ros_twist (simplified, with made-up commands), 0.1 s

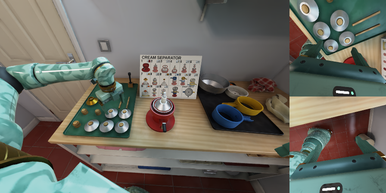R 400 -340 216, 0 0 -100, 37 -93 0, 110. L 396 307 124, 1 0 -100, 95 -32 1, 92. Base. Head 23 43. Camera 147 32 509, 67 28 -68, 39 -92 0

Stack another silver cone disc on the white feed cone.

right_twist: {linear: {x: 0.000, y: 0.000, z: 0.000}, angular: {x: 0.00, y: 0.00, z: 0.00}}
right_gripper: {position: 0.110}
left_twist: {linear: {x: -0.186, y: 0.221, z: -0.096}, angular: {x: 0.00, y: 0.02, z: -0.30}}
left_gripper: {position: 0.092}
cmd_vel: {linear: {x: 0.000, y: 0.000}, angular: {z: 0.00}}
head: {pan: 0.00, tilt: 0.00}
